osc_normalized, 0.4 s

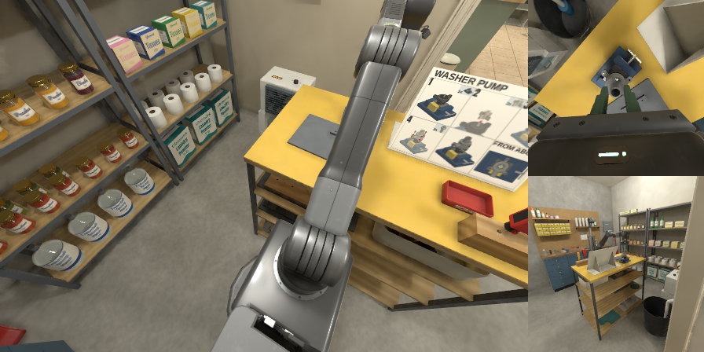R 784 -5 1094, 0 -1 -100, -61 -80 1, 28. Base. Head 29 54. Camera -103 35 1519, 51 28 -81, 48 -88 0

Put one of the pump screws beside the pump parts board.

[-0.013, -0.035, -0.021, 0.012, 0.003, -0.464, 0.50, 0.000, 0.000, 0.000, 0.000, 0.000]
